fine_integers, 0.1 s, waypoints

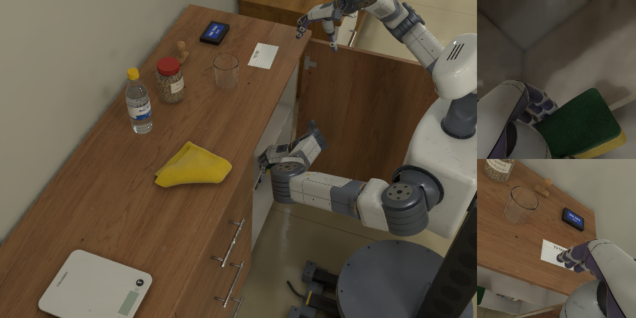R 519 -167 996, 0 0 -100, 100 0 0, 96, tips 15 -12 123, 21 106 124, 4 106 125, -13 107 122, -28 104 102. L 575 -56 504, 13 4 -99, -93 -33 -14, 45, tips 15 -15 125, 21 -76 126, 4 -76 125, -13 -70 121, -28 -71 109. Base. Camera -47 1060 1987, 38 -54 -75, -83 -57 0
51911,-16690,99551,22210,22209,0,9600,1495,-1196,12309,2112,10564,12424,395,10617,12530,-1255,10668,12163,-2815,10436,10223,57479,-5573,50356,-24748,17534,-1342,4534,1488,-1550,12484,2067,-7578,12582,418,-7589,12537,-1282,-7028,12135,-2757,-7133,10891,0,0,0

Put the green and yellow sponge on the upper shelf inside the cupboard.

51917,-16684,99549,22213,22211,-3,9600,1493,-1193,12310,2113,10562,12425,394,10616,12531,-1256,10666,12164,-2815,10434,10224,64542,-2708,48233,-25007,16916,-1350,3155,1488,-1950,12483,2069,-7309,12497,419,-7436,12502,-1253,-7112,12182,-2743,-7178,10889,-36,-1,1
